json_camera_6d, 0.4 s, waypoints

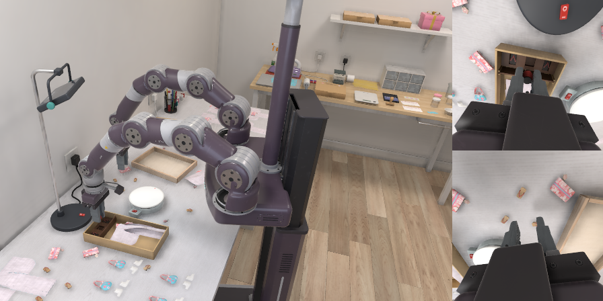R -453 62 1597, -7 86 50, 13 -49 86, 31. L -464 240 1324, -7 86 51, 25 -48 84, 18. Base. Camera 986, 7 -86 -51
{"right": {"position": [-0.453, 0.062, 1.597], "rotation": [-0.989, -0.127, 0.074, 0.127, -0.490, 0.862], "gripper": 0.031}, "left": {"position": [-0.464, 0.240, 1.324], "rotation": [-0.966, -0.187, 0.180, 0.249, -0.475, 0.844], "gripper": 0.018}, "base": [0.000, 0.000, 0.000]}

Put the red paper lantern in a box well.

{"right": {"position": [-0.452, 0.053, 1.611], "rotation": [-0.990, -0.126, 0.067, 0.121, -0.492, 0.862], "gripper": 0.033}, "left": {"position": [-0.464, 0.247, 1.339], "rotation": [-0.963, -0.191, 0.188, 0.258, -0.473, 0.842], "gripper": 0.015}, "base": [0.000, 0.000, 0.000]}
